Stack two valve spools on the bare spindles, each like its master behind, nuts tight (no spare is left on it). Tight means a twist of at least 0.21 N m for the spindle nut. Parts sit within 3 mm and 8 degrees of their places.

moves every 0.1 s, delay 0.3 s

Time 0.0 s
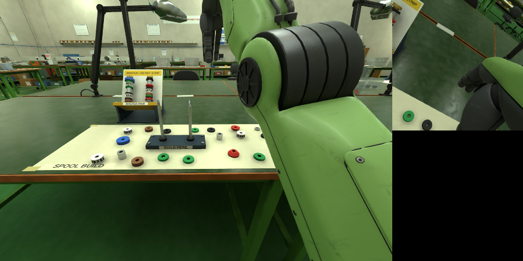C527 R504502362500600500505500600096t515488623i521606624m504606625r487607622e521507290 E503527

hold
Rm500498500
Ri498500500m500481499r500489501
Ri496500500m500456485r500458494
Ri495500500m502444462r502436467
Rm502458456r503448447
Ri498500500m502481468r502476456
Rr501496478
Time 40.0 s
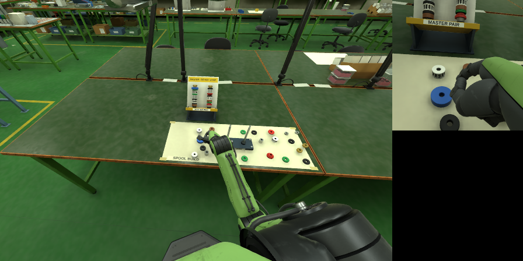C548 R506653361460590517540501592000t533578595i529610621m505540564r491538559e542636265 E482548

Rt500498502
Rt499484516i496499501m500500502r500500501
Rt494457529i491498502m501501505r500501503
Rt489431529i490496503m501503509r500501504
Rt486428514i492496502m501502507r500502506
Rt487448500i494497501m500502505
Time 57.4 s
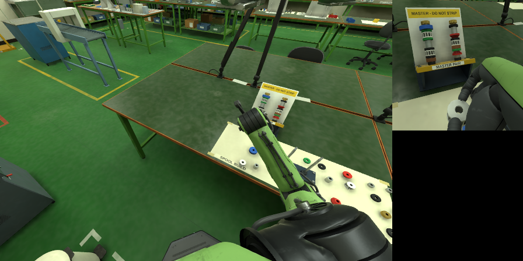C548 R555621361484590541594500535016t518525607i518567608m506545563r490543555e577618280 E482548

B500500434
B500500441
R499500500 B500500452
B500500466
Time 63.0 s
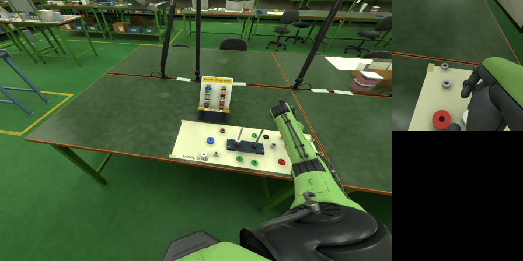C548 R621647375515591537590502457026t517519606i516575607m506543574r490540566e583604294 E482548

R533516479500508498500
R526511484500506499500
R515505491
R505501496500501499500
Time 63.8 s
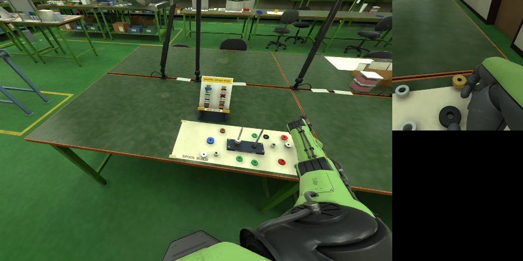C548 R646661360528590533577500436026t517519606i516575607m506543574r490540566e586601293 E482548

R501503501500497500500
R503506502500495500500
R504507503500494500500
R503507503500494500500
R503506503500495500500
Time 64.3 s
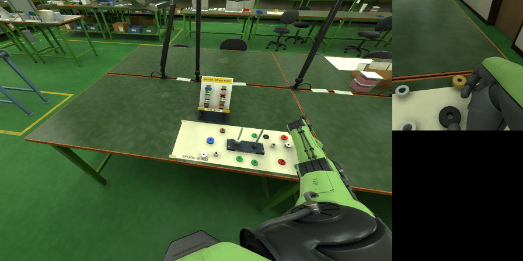C548 R647662361527590534578500438026t517519606i516575607m506543574r490540566e586602293 E482548

R502506502500495500500
R502505502500496500500
R501505501500497500500t500504500i500496500
R500503502501497500500t500505500i500495500
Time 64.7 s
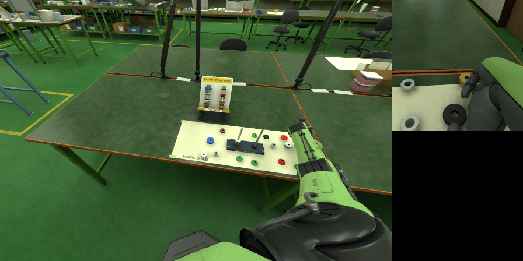C548 R648664362524590536583500445026t517519606i516575607m506543574r490540566e586602293 E482548

R500503501500498500500
R500502500500498500500i500495500
Ri500495500
R500500500500500500500
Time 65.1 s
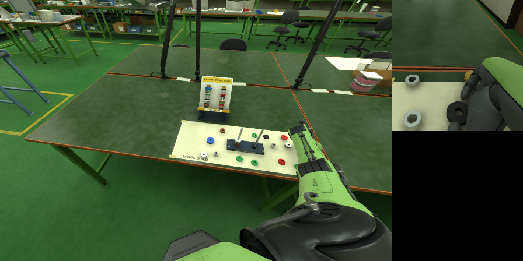C548 R648667362522590537586500449020t517522606i517572607m506543574r490540566e586602293 E482548

Ri500499500
Rt501504499i501496498m500500498r500500498
R500499500t501508498i501493497m500500497r500500497
R500495500500502500500t501508497i502492496m500500497
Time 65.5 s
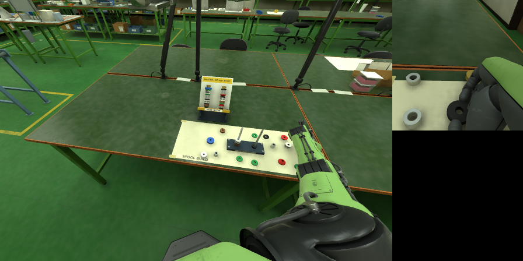C548 R648667363522590538586500450018t516523606i517568608m506543574r490540566e586602293 E482548

R500490500500504500500t501510497i502490497m500500497r500500497
R497482502500506500500t500510497m500500497r500500497
R492476505500506500500m500500497
R479477513500500500500i501490496m500500497r500501497
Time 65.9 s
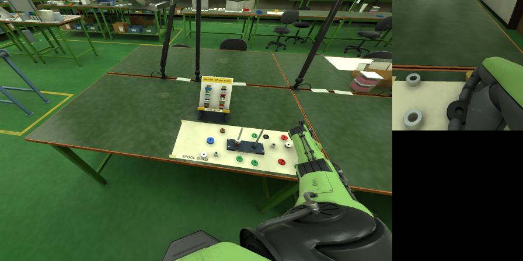C548 R648666363522590537586500449016t517524606i517567607m506543571r490541563e586602293 E482548

R467480520499493501500
R460480522499490501500m500500497r500501497
R458478521500489501500
R457478518499489501500
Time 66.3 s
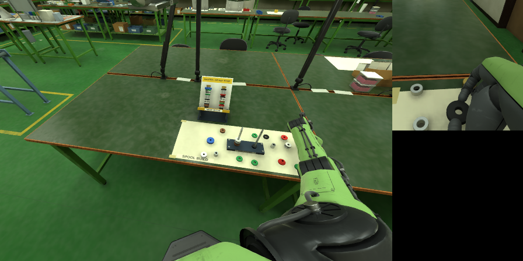C548 R644657366524590536583500444016t517524607i518567608m506543568r490541560e586601294 E482548

R458477516499489501500m500501498r500501498
R457475514500489501500
R456475510500488501500
R454476506499487501500
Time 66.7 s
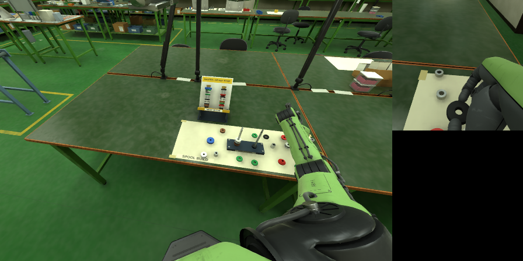C548 R624647375516591538591501460016t517524607i517567608m507543565r490542557e584604293 E482548

R453477502499487501500
R452479499500486500500
R452481496500485500500
R452483493500485500500
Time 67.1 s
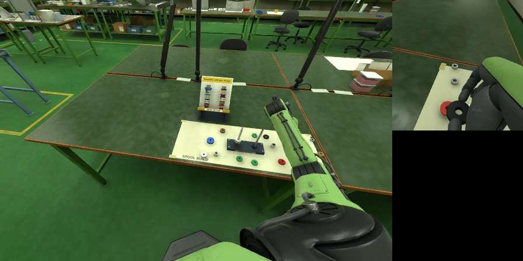C548 R606637379510591540597501475017t517524607i517567608m507544563r490543556e582606292 E482548

R453484490500484500500
R452489486501483500500
R453493483501483500500
R456496480501483500500
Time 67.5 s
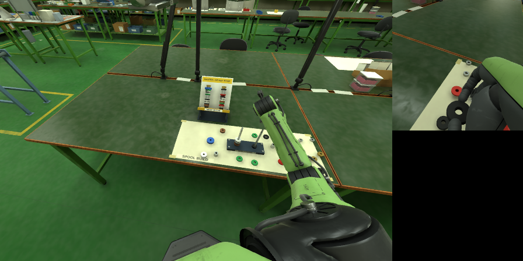C548 R583627376500591541600501499017t517524607i517567608m507544563r490543556e579611289 E482548

R459497478501483500500
R466499480501486501500
R475500485501490501500
R486501492
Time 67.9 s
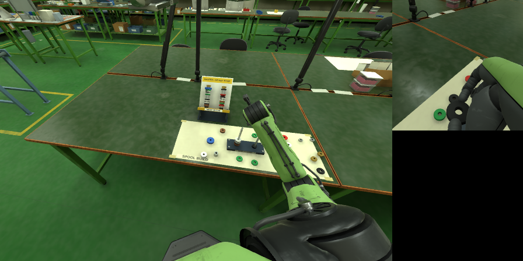C548 R566624369491591541598500522017t517524607i517567608m507544563r490543556e578615285 E482548

hold
hold
R499500500
R498500501500499500500
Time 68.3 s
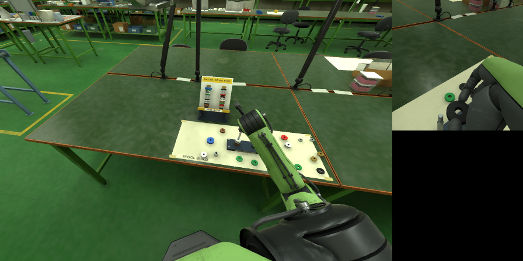C548 R555624362484590541593500537017t517524607i517567608m507544563r490543556e576619281 E482548

R496502508500496500500
R493505515500494500500
R493507514500494500500
R495508508500496500500
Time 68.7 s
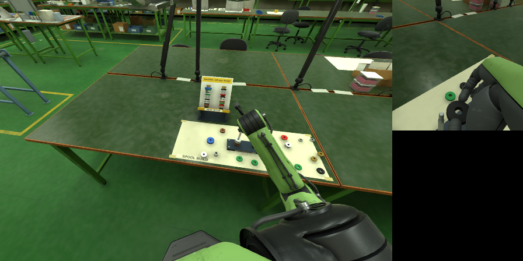C548 R554624362483590541593500537017t517524607i517567608m507544563r490543556e575619281 E482548

R498509503500497500500
R499510500500498500500
R500513499500498500500
R500516500500497500500
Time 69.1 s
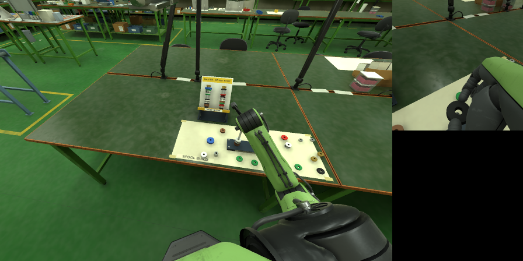C548 R552627367480590539590500544017t517524607i517567608m507544563r490543556e572620282 E482548

R499519500500497500500
R499522500500496500500
R500534500499495500500
R500540500499494500500
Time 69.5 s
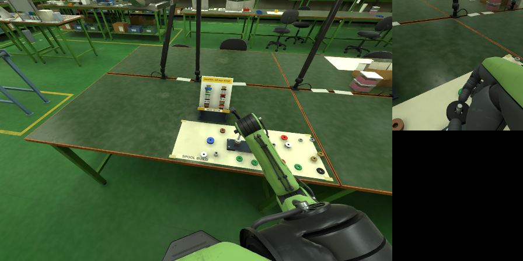C548 R551632367479590538588500548016t517525607i517567608m507544563r490543556e573622278 E482548

R500538502499494501500t501507498i501495499m500499502
R500523503500496500500
R500511499t500498501i499501501m500500502r500500502
R500504498t499490503i498511502m500499506r500498506
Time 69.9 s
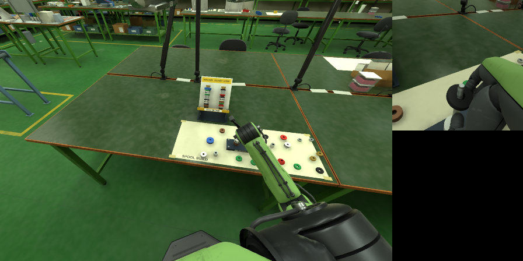C548 R551646367476590536584500555004t517533604i519559605m506545563r490543556e573624272 E482548

Rt498485503i497516502m500499510r500499507
R501500500t499487503i498515502m500499509
Rt499492501r500499505
Ri500503500
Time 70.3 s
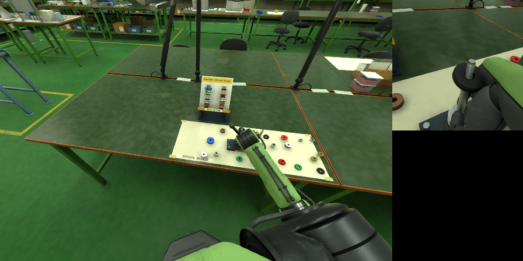C548 R551650367475590535582501557009t517529605i518564606m506544567r490541559e574625270 E482548

R500500499
hold
R502495497500502500500
R505487491500505500500
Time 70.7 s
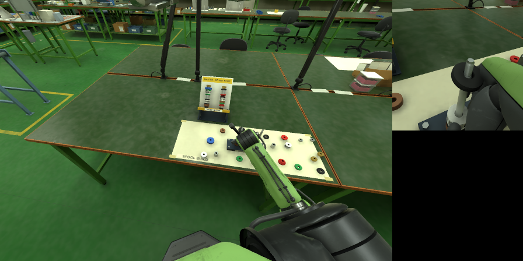C548 R551650367475590535582500557025t516519607i516575608m506543574r490540565e574625270 E482548

R507483481500507500500
R507486471500507500500
R498493473500501500500
R483501484500491500500
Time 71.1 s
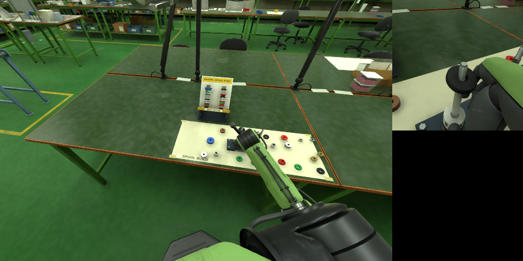C548 R552648365476590536584501554025t516519607i517575607m506543574r490540566e576624269 E482548

R472506492500485500500
R467507494500484500500
R465507494500483500500
R463507493500483500500
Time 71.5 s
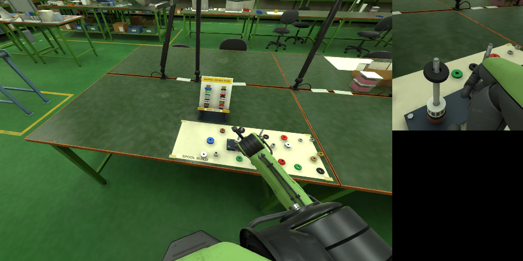C548 R549645355475590536582500557026t516519607i517575607m506543574r490540566e579624262 E482548

R462510492500484500500t500505499i500495500
R463515492500485500500
R471520494500487500500t501504500
R483521496500492500500i500498500
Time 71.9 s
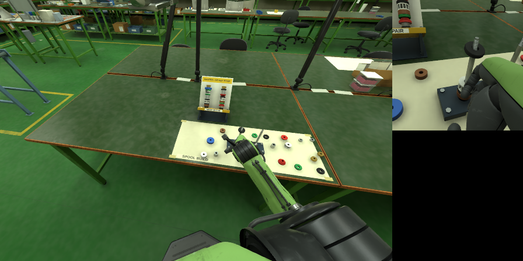C548 R534648352467590529566500576025t516519607i517575607m506543574r490540566e569630258 E482548

R492517498500496500500
Rt500498500
R499502500t500501499i501497499
Rt500501500i500499500
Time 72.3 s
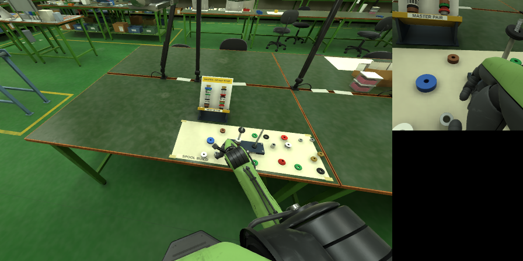C548 R524656349463590522552500585018t517524607i517570607m506543574r490540566e562634253 E482548

R499500500500500500500t500503499i500497499
Rt500501500i500501500
R499503501
R497507504500499500500t500499501i500502501
R495510505500498500500
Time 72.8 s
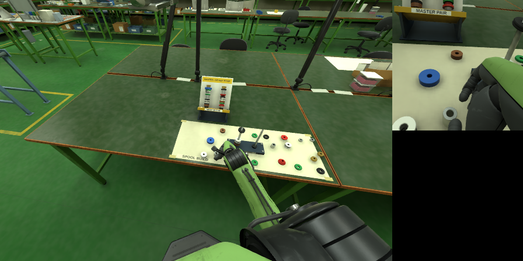C548 R523657349463590522552500586016t517524606i517568607m506543574r490540566e561634253 E482548

R495511505500498500500t500499500
R496509503500498500500t500505500i500495500
R498507502
R499506501i500495500
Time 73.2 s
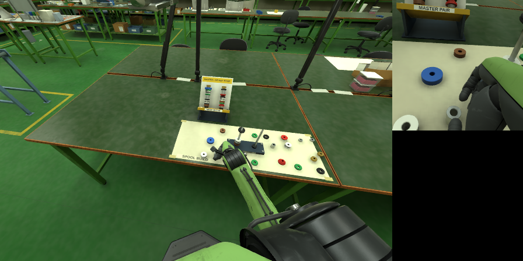C548 R522660351462590521550501587017t517525607i517569608m506543574r490540566e559635253 E482548

R500503500i501495500
Ri501495500
Rt500499500i500499500
Rt500501498i500498498
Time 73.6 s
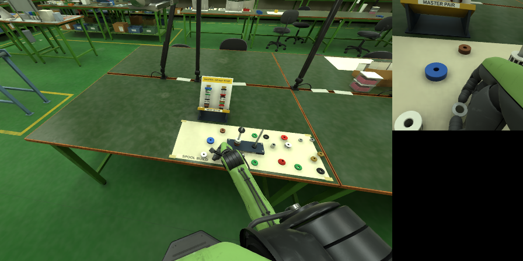C548 R521664352462590521548501587010t517529607i518565608m506543574r490540566e558635253 E482548

Rt501505497i501495497m500500497r500500497
R500496500t501508496i501492496
R500489500m500500497r500500497
R503478502500503500500t501509497i502490496m500500497r500500497
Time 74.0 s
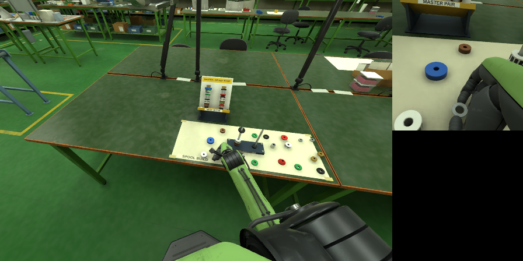C548 R521664352462590521549501587009t517529606i518562607m507543574r490540566e558635253 E482548

R510467504500507500500m500500497
R517459506500511500500m500500497r500500497
R523456508500514500500m500500497r500501497
R526456509500516500500
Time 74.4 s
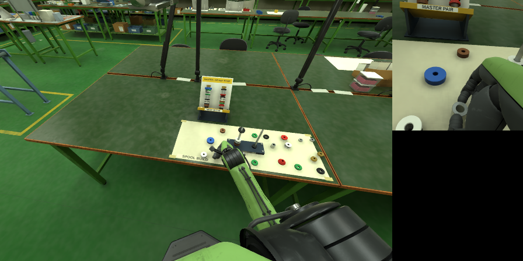C548 R522659352462590522550500586008t518530606i518563608m507543570r490540562e559635255 E482548

R526457508500517500500t500508496m500500497r500501497
R527460507500518500500
R528464507499519500500
R530470508499519500500m500501498r500501499
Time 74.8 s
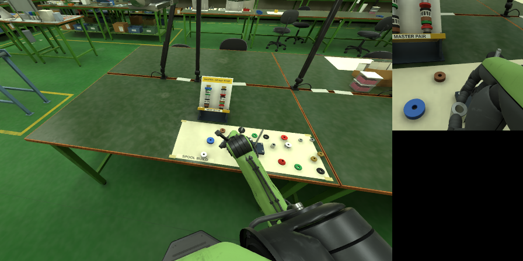C548 R532638356468590530569500572008t518530607i519562608m507543566r490541558e567629269 E482548

R531478509500518499500
R529487508500516499500
R525494506500512499500
R517498504500508499500
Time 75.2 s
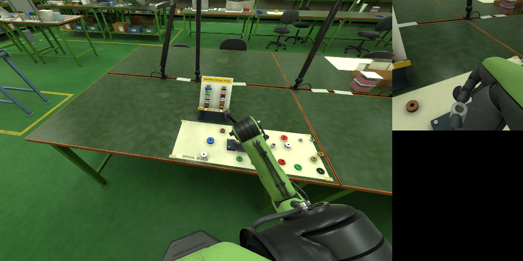C548 R543625359476590537584501553008t518530607i519562608m507544564r490542556e570624278 E482548

hold
R502500500500501500500
hold
hold
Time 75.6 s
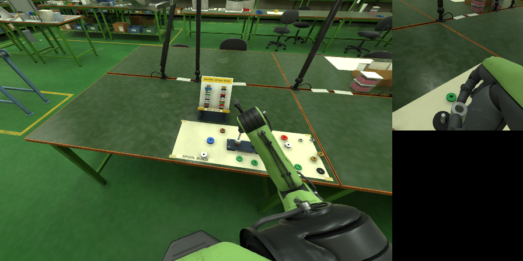C548 R554621362484590541593500536008t518530607i519562608m507544563r490542556e575619283 E482548

hold
hold
R500500499
hold
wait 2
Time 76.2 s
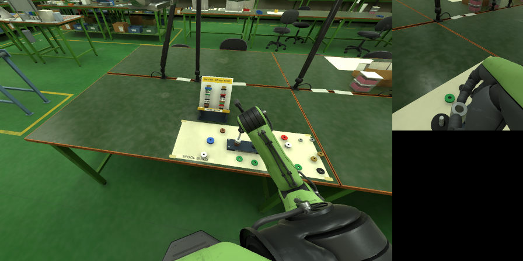C548 R554621362484590541593500536008t518530607i519562608m507544563r490542556e575619282 E482548

R497502509500497500500
R494505516500494500500
R494507514500494500500
R496507508500496500500
R498508503
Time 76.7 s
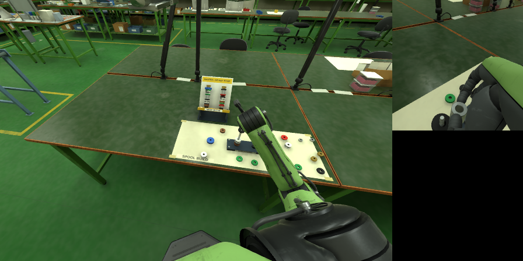C548 R554622363484590540593500538008t518530607i519562608m507544563r490542556e574619283 E482548

R499509500501498500500
R499512501501498500500
R500515501500498500500
R500517500500498500500
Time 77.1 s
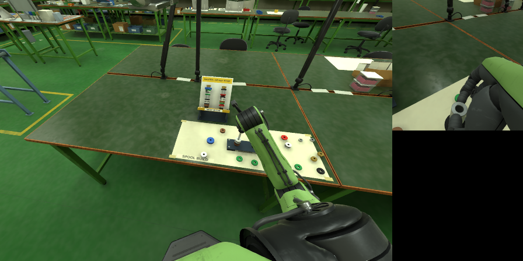C548 R552625367481590539590500544008t518530607i519562608m507544563r490542556e573620282 E482548

R500520499500497500500
R500528499500495500500
R501532499500494500500
R501527499500495500500
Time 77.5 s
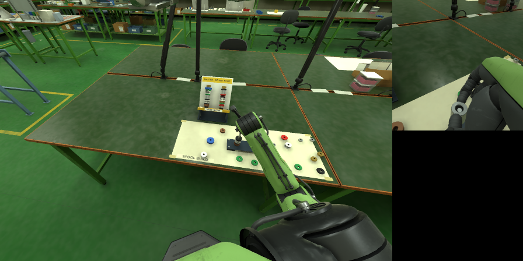C548 R552632368480590539588500547008t518530607i519562608m507544563r490542556e574622278 E482548

R500519499500497500500t499506497i501492496r500501500
R500511500500498500500t499502499i500497499r500501500
R501505499t500499500i500501500r500499500
Rt500498500i500502500r500499500
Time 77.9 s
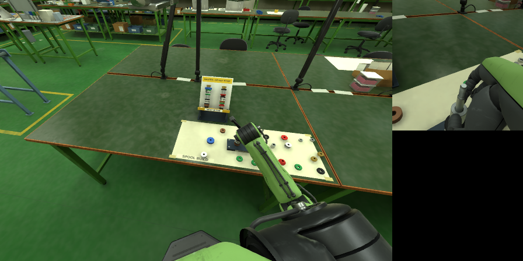C548 R552643367477590537585500553008t519530607i519562608m507544563r490542556e575623273 E482548

Rt500496500i500504500
R499500501t499495501i499505500
R499500501t498494500i499506500m500499505r500499504
Rt499498499m500500506r500498506
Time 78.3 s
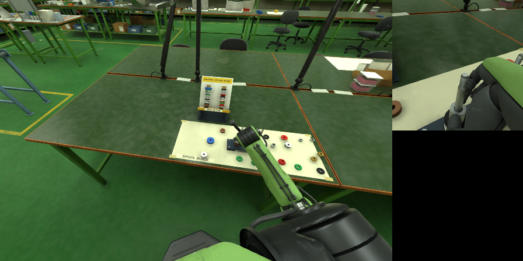C548 R552646367476590537584500554011t519528607i518564608m507544563r490542556e575624271 E482548

Ri499501500m500500506r500499508
R503493496500503500500t499495499i499506499m500500506
R507484490500507500500t499495500m500500505r500500504
R508487479500508500500m500500504
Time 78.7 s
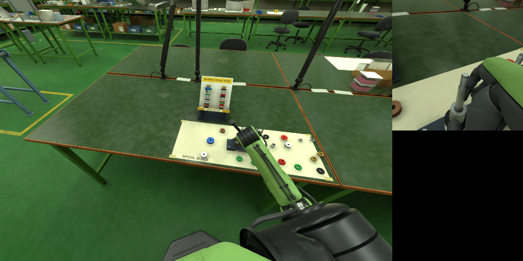C548 R552646367476590536584500554019t517523607i518569608m507544567r490541559e575624271 E482548

R508500468500505500500
R505514463500499499500
R500524464500492500500
R497530471500487500500
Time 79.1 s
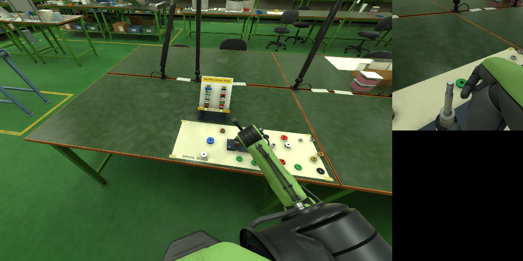C548 R554642362479590538588500548026t516519606i517575607m507544573r490540565e578622270 E482548

R496532478500485500500
R497529486500487500500
R498523492500490500500
R499514496500494500500
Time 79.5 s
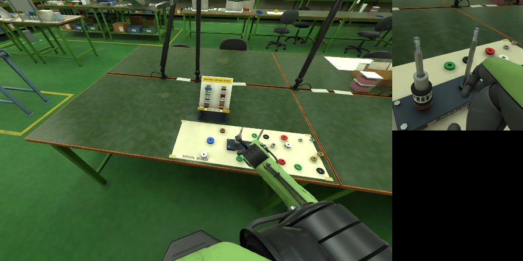C548 R555651348476590537583499556026t517519607i516575607m507544574r490540566e588618255 E482548

hold
R499501500
hold
R500500500
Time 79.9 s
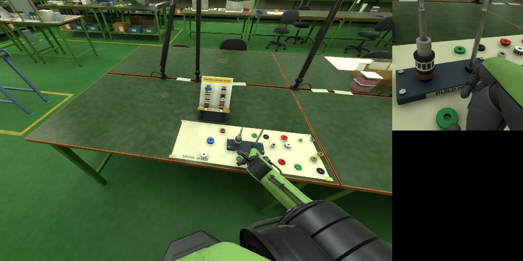C548 R554660343471590532573499568026t516519607i516575607m507544574r490540566e592616248 E482548

hold
R499501501
R497505504500499500500
R495509506500497500500
R494510506500497500500
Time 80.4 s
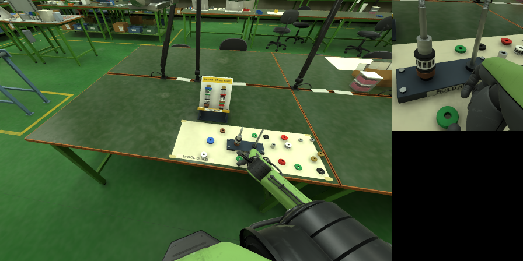C548 R554661343471590532573500568026t516519607i516575607m507544574r490540566e591617248 E482548

R496510505500497500500t500505500i500495501
R497508504500498500500
R498506502500499500500i500495500
R499503501500499500500i501495500
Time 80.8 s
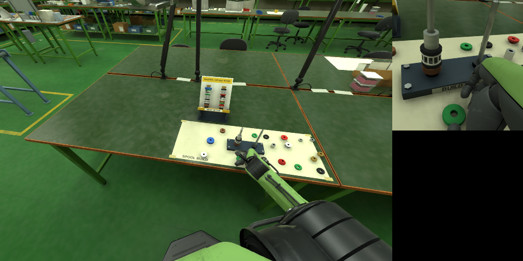C548 R552665346469590531571500571026t516519607i516575607m507544574r490540566e587620248 E482548

Ri501495500
Rt500496500i501495500
Rt500501499i500498498
Rt500506498i500496497m500500497r500500498
